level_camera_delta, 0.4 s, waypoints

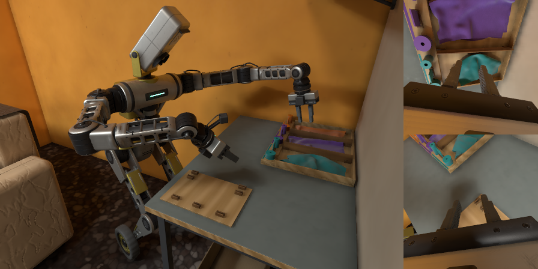R 92 422 711, 66 67 35, 47 0 -88, 42. L 447 413 991, 23 96 -13, 74 -26 -62, 36. Base. Camera 1321, 0 44 90, 100 1 0

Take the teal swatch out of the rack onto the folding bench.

R500500500 L458519464516549507500 B500500500
